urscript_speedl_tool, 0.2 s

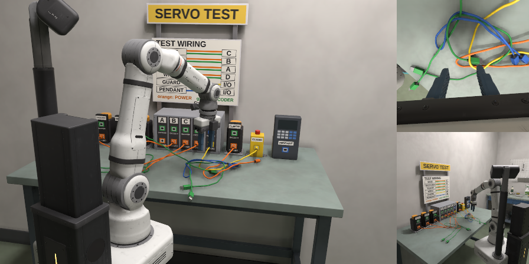R 38 423 1300, -4 100 4, 70 0 71, 46. Base. Camera 557, 1 27 96, 100 -2 0

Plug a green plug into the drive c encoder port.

speedl(in_tool([-0.001, -0.038, 0.078, 0.15, 0.35, -1.35]), a=5)
rq_move(225)
set_base([0.000, 0.000, 0.00])
